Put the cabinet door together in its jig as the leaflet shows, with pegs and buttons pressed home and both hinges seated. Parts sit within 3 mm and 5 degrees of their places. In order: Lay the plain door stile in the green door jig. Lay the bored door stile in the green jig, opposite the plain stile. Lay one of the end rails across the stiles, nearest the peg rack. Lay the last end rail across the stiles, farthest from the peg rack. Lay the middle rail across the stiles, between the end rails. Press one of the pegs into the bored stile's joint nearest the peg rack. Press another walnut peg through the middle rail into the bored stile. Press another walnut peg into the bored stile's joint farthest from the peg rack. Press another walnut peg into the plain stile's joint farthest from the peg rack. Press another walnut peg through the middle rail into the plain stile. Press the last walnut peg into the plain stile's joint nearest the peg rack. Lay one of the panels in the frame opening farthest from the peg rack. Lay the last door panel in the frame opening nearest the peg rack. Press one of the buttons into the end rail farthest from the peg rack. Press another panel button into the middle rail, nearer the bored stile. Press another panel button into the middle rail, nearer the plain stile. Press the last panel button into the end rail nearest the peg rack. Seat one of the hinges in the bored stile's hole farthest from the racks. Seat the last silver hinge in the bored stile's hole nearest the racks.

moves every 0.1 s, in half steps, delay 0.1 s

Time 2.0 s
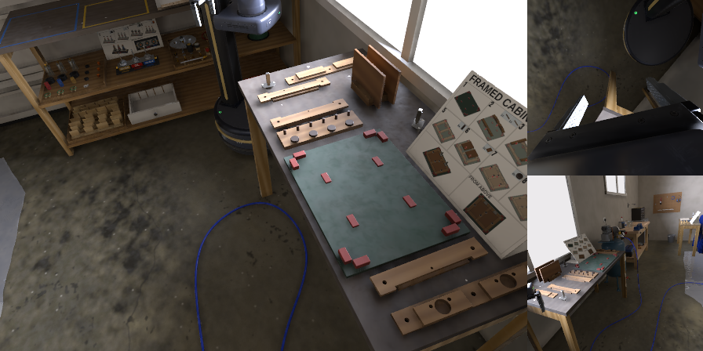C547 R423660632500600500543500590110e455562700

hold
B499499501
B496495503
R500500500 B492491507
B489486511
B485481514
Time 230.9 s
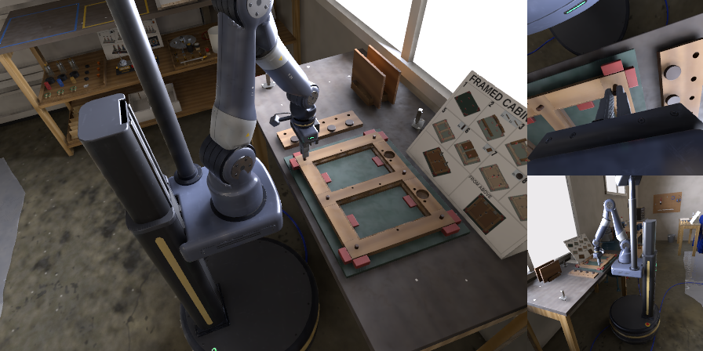C547 R515697449501600500470500595008e486563424

R499506498
R500506500
R499500498
R500500500
R500500500
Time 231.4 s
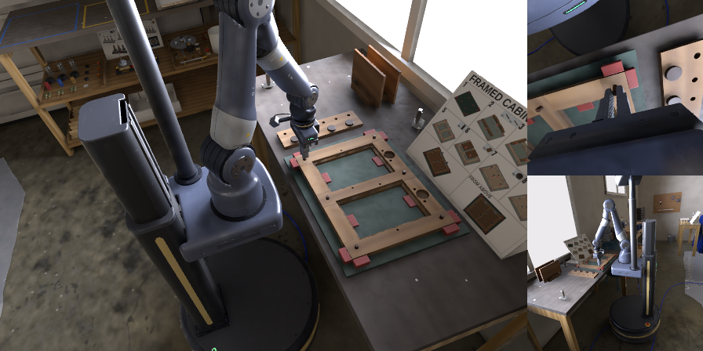C547 R515698449501600500470500595008e486563424

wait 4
R502498499501500502500
R502496499
R502498499
R500502500
R499504498
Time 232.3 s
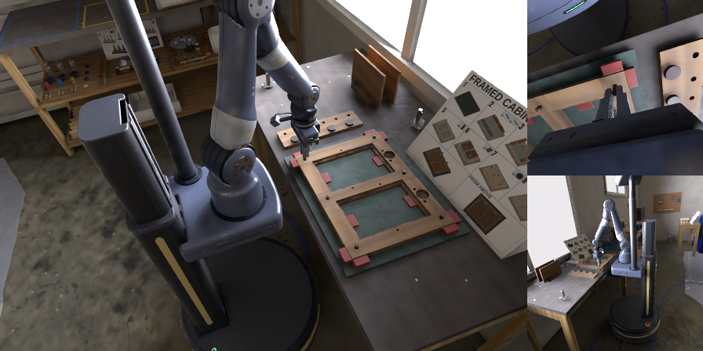C547 R515697449500600500470499595008e486563424

R499504498
R501504497
R502506499
R500506500
R499504498
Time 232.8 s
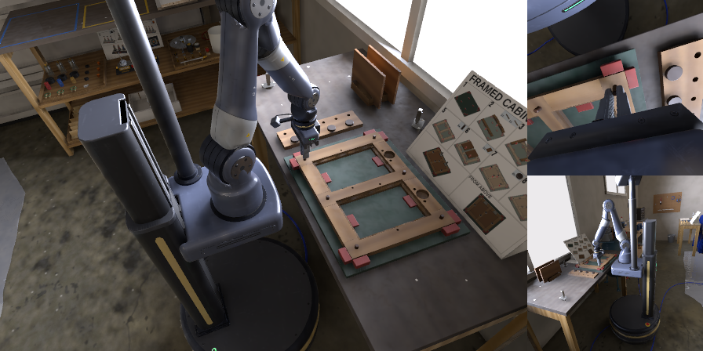C547 R515699449500600500470500595008e487564425

R499504498
R500506500
R500504500
R501504497
R501504497
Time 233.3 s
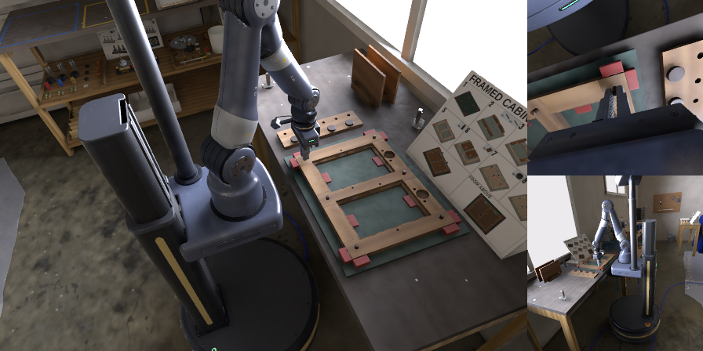C547 R515700449500600500470500595008e489564426

R499504498
R499504498
R499506498
R499508498
R500500500
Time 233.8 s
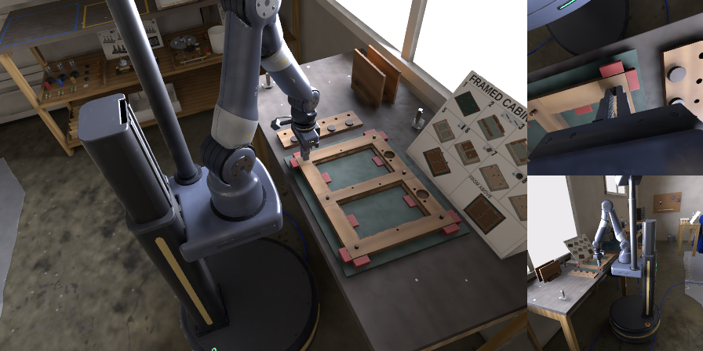C547 R515701449500600501470499595008e489565427

hold
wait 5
R499502498
R499508498
R499512498
R499516498
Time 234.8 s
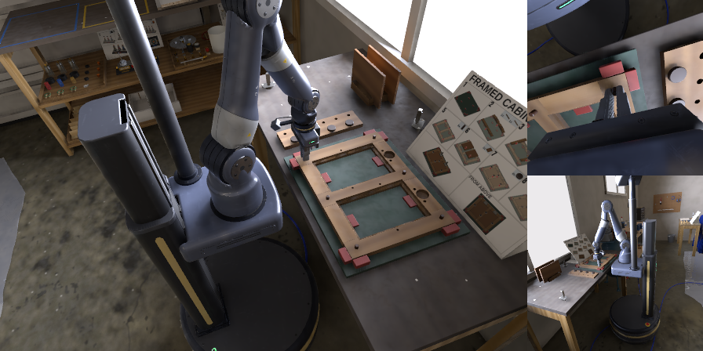C547 R515701449500600501470500595008e490565427

R499516498
R499516498
R499514498
R499516498
R499518498
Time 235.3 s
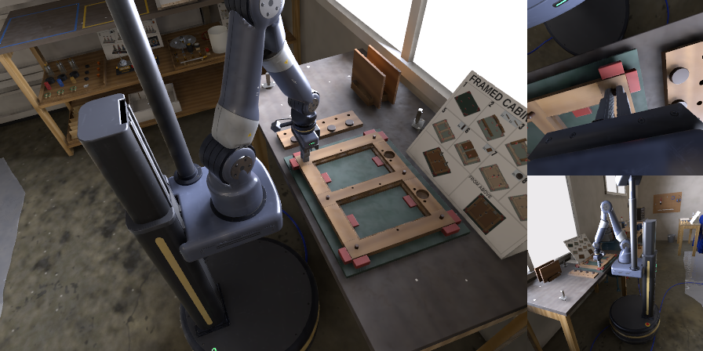C547 R515703449500600501470499595008e491566428

R499516498
R499518498
R499520498
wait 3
R500504500
R500506500
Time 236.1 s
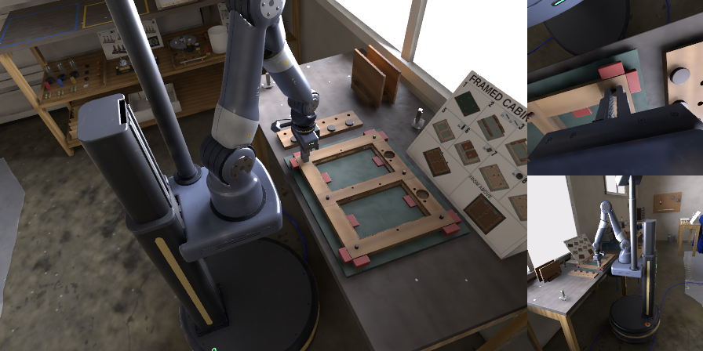C547 R515703449500600500470500595008e491566428

R500504500
R500498500
R500496500
R500494500
R500494500
hold
R500496500500500500500
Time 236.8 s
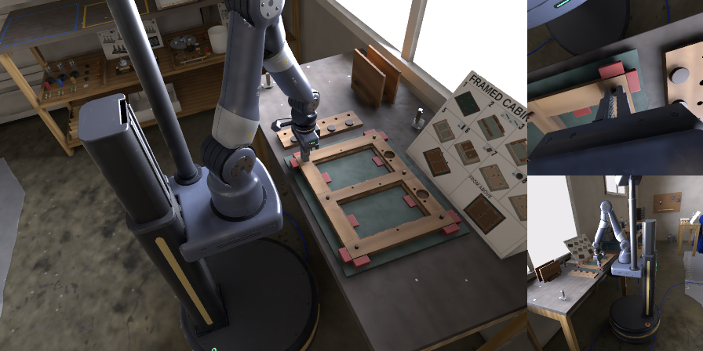C547 R515702449499600500470500595008e491566428

hold
hold
R499500498
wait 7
R499500498500500500522
hold
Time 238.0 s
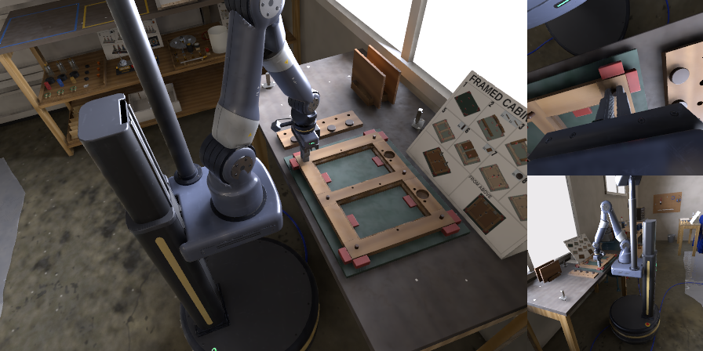C547 R515702449500600500470500595009e491566428

hold
hold
hold
hold
R502496499
R502488499e500488500
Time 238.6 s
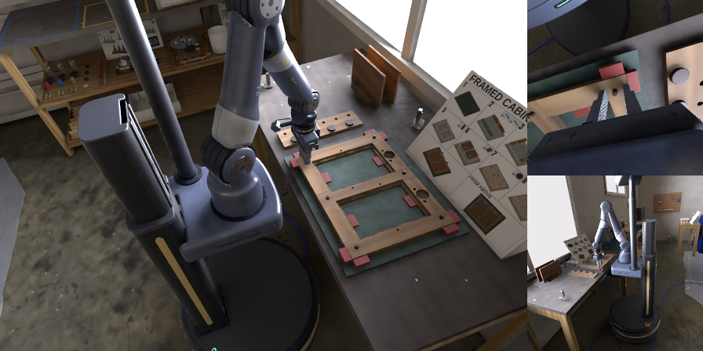C547 R515702449500600500470500595030e491566428

R500472500e501472502
R499456498e499458498
R499450498e495454496
R499450498e494454494
R499458498e499458498
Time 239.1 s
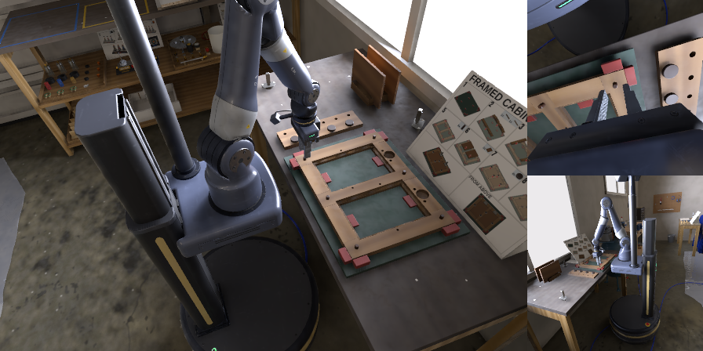C547 R515692449500600500470500595030e489555427

R499470498e509466508
Re510482510
hold
hold
hold
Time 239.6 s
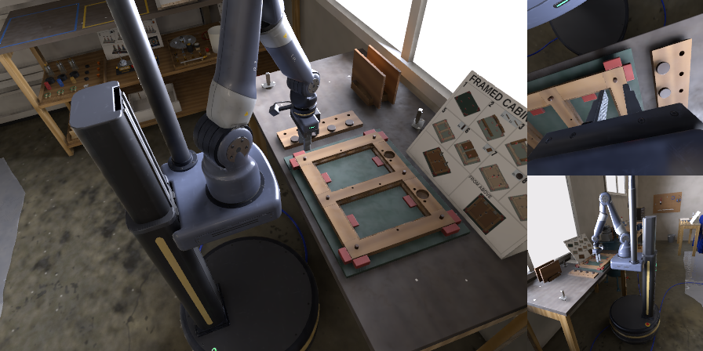C547 R515688449500600500470500595030e491551428

hold
B500501500
B501508500
B503520500
B505534499
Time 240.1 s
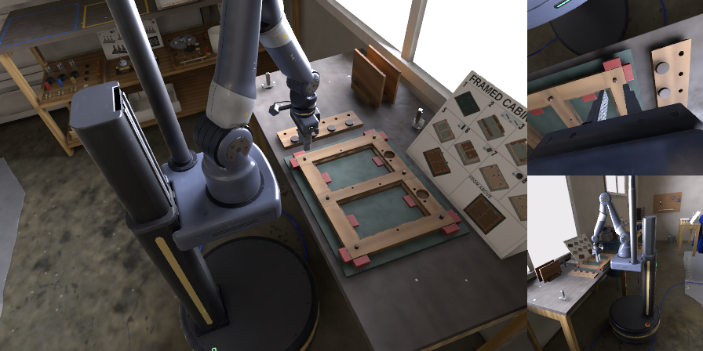C547 R515687451500600500470500595030e490551432

B506545499
B507553499
B508559500
B509563499
B509559499
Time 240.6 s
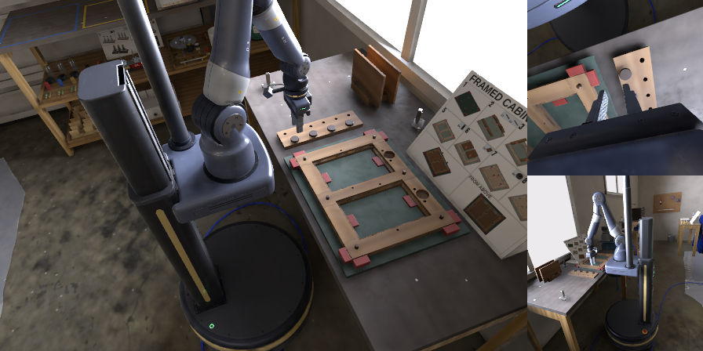C547 R509687478500600500470500595030e485551461

R501498497 B508555499
B507548500
B505539500
B504527500
B502514499
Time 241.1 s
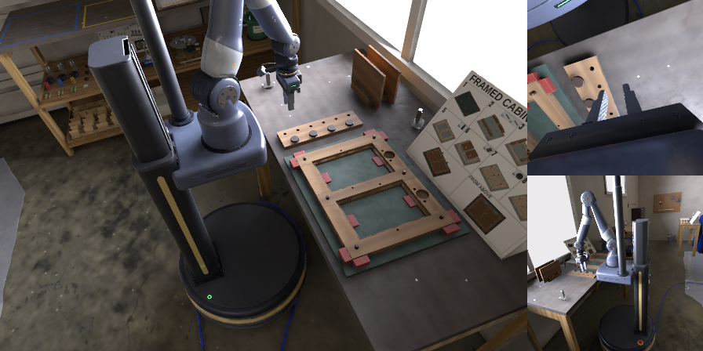C547 R505687504500600500470500595030e480551484

hold
hold
hold
hold
hold
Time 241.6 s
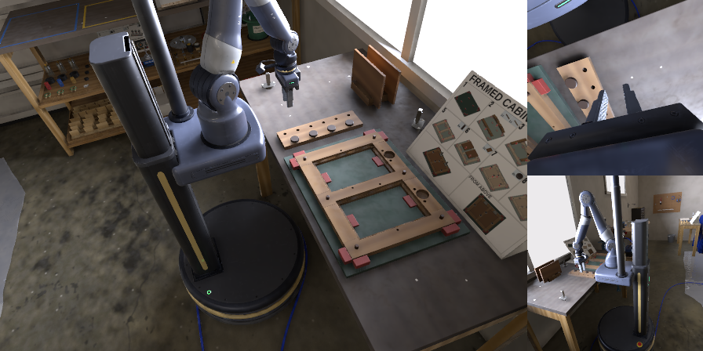C547 R505687506500600500470500595030e480551485

hold
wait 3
R512494500500492500510
R525486504500484500500
R537478509500476500500
R545474511500472500500
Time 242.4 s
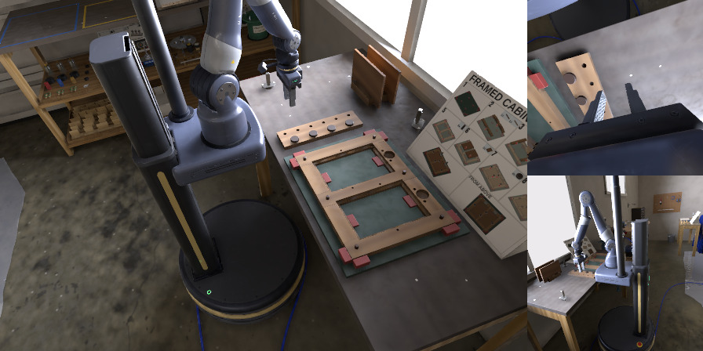C547 R510685507500600500460500592040e480550484

R550474511500470500500
R553474514500468500500
R551474513500468500500
R550472511500468500500
R551472513500468500500
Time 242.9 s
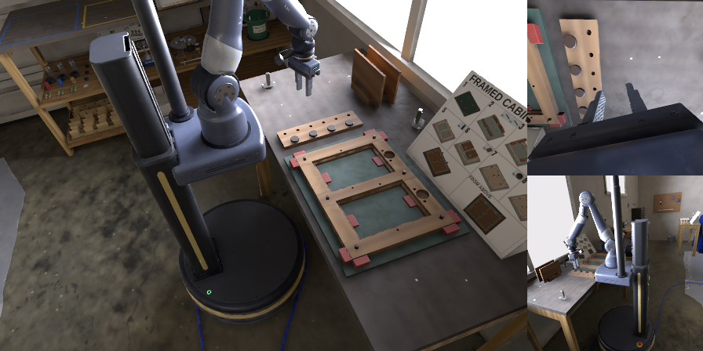C547 R524677511499600500435500576040e483551482

R549474514500468500500
R552474514499468498500
R552474514501470497500
R552472514502470499500
R552470514500468500500
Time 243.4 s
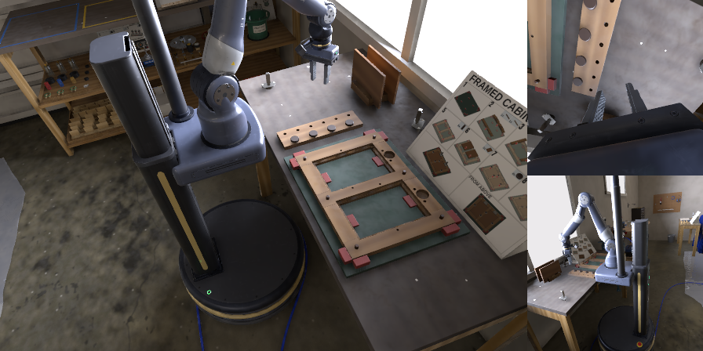C547 R538670515500600500415500553040e487552483

R551472513500468500500
R549472509500468500500
R550472511500468500500
R548472512500470500500
R549472514499468498500
